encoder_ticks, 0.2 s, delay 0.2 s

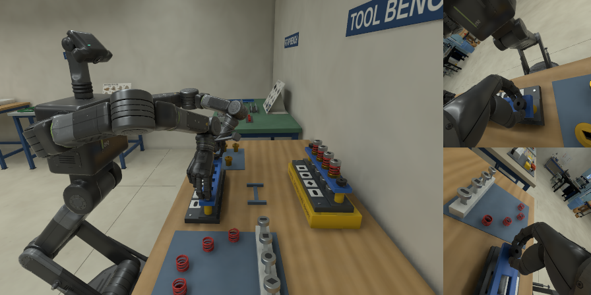R joints 110 18 -118 90 97 -104 165, 471 -165 945, 1 0 -100, -16 -99 0, 23, tips 15 28 124, 24 65 125, 6 66 125, -10 43 55, -22 42 51. L joints 96 29 -99 69 129 -100 -114, 469 158 947, 0 -1 -100, 90 44 -1, 24, tips 14 -27 124, 23 -66 125, 6 -65 124, -10 -43 56, -22 -42 51. Torso joints 280. Base. Camera 591 -854 1359, -9 93 -35, 100 8 -4
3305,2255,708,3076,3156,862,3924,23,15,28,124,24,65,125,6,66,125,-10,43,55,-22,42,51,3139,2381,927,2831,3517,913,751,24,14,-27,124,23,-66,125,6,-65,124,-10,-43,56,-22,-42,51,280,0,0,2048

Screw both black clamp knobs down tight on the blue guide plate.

3302,2255,708,3075,3158,861,3920,29,15,25,124,24,69,125,6,69,125,-10,43,55,-22,42,51,3140,2382,925,2832,3514,913,754,29,14,-25,124,23,-69,125,6,-68,124,-11,-43,55,-21,-41,52,280,0,0,2048
